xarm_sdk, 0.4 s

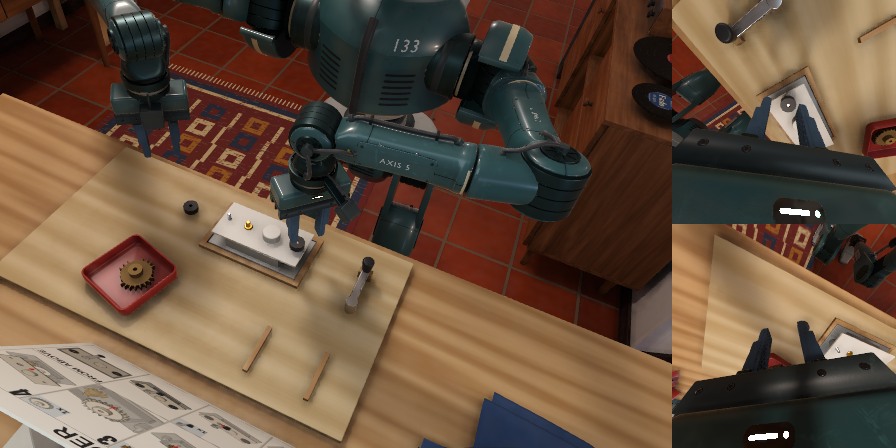R 374 -265 127, 0 0 -100, -61 79 0, 37. L 401 26 101, 0 0 -100, 73 -68 0, 35. Base. Camera 875 207 737, -62 -17 -77, -39 91 11
right.set_servo_cartesian([373.9, -264.9, 127.3, 179.8, -0.1, -142.4])
right.set_gripper_position(288)
left.set_servo_cartesian([401.2, 26.0, 100.7, 180.0, 0.0, 46.9])
left.set_gripper_position(274)
base.move(0.0, 0.0, 0.0)

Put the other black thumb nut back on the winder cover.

right.set_servo_cartesian([378.6, -253.7, 120.8, 179.8, -0.1, -139.3])
left.set_servo_cartesian([401.5, 36.5, 112.2, 179.9, -0.1, 64.6])
